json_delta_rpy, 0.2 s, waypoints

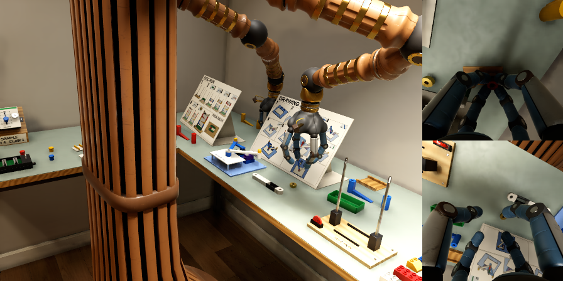R 443 -232 149, 0 0 -100, 44 90 0, 60, tips 0 -40 179, 39 0 179, 0 40 179, -40 0 179. L 791 259 44, 0 0 -100, 50 87 0, 17, tips 0 18 179, 18 0 180, 0 -18 179, -18 0 179. Base. Camera -525 -964 652, 57 74 -36, 80 -59 4

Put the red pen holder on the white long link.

{"right": {"position": {"x": -0.1, "y": -0.1, "z": 0.0}, "thumb": {"thumb_x": 0.0, "thumb_y": 0.3, "thumb_z": 0.2}, "index": {"index_x": 0.1, "index_y": -0.1, "index_z": 0.0}, "middle": {"middle_x": 0.0, "middle_y": 0.1, "middle_z": 0.0}, "ring": {"ring_x": 0.2, "ring_y": 0.2, "ring_z": -0.6}}, "left": {"position": {"x": 0.4, "y": -0.7, "z": 13.9}, "grip": 0.01, "thumb": {"thumb_x": 0.0, "thumb_y": -5.5, "thumb_z": -2.7}, "index": {"index_x": -9.1, "index_y": 0.0, "index_z": -4.5}, "middle": {"middle_x": 0.0, "middle_y": 7.3, "middle_z": -3.8}, "ring": {"ring_x": 9.1, "ring_y": 0.0, "ring_z": -4.5}}, "base": {"forward": 0.0, "left": -0.1, "turn_left": 0.0}}
